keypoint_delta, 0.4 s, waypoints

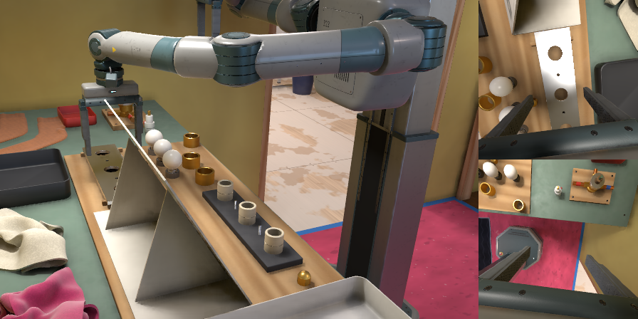R -94 265 1657, 0 100 0, -39 0 92, 128. L -301 465 1155, 0 100 0, -90 0 -43, 116. Base. Camera 567, 2 39 92, 100 -4 0

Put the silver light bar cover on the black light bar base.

R500500500500500500500500500 L493572497499501501500500499 B500500500
